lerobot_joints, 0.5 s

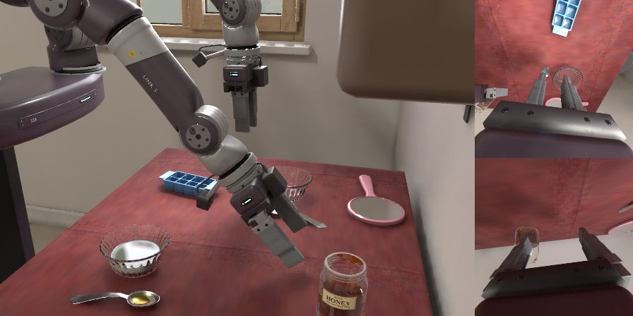R joints -3 39 54 48 -3 -1 1, 659 -160 71, 64 3 -77, -7 100 -2, 94. L joints -14 37 10 86 0 43 7, 520 75 181, 7 -1 -100, 12 99 0, 32. Torso joints 679. Camera 730 -759 448, -25 90 -37, 96 26 0
{"right_j1.pos": -2.8, "right_j2.pos": 38.9, "right_j3.pos": 54.2, "right_j4.pos": 47.8, "right_j5.pos": -2.8, "right_j6.pos": -1.0, "right_j7.pos": 1.0, "right_grip.pos": 100, "left_j1.pos": -14.0, "left_j2.pos": 36.5, "left_j3.pos": 10.1, "left_j4.pos": 86.2, "left_j5.pos": -0.3, "left_j6.pos": 43.3, "left_j7.pos": 7.4, "left_grip.pos": 34, "t1.pos": 679.0}

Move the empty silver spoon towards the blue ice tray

{"right_j1.pos": 4.3, "right_j2.pos": 36.2, "right_j3.pos": 85.2, "right_j4.pos": 11.0, "right_j5.pos": -4.1, "right_j6.pos": -4.0, "right_j7.pos": 3.4, "right_grip.pos": 100, "left_j1.pos": -14.4, "left_j2.pos": 61.0, "left_j3.pos": 1.0, "left_j4.pos": 71.0, "left_j5.pos": -0.5, "left_j6.pos": 38.9, "left_j7.pos": 2.1, "left_grip.pos": 34, "t1.pos": 685.0}
